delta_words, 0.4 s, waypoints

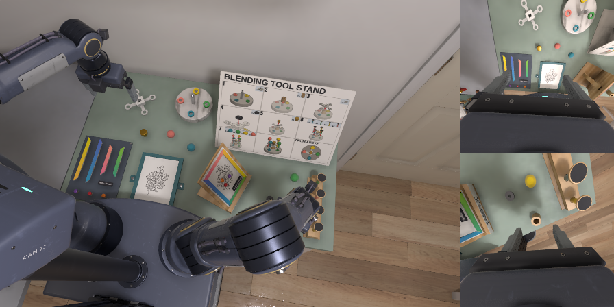R 173 987 171, 0 100 0, 86 0 -51, 64. L -328 793 498, 0 100 0, 99 0 -17, 110. Base. Camera 1105, 0 93 37, 100 0 0

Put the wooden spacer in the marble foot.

R left 3 down 32 near 5 cw 3 L right 0 tipaway 0 B500500500
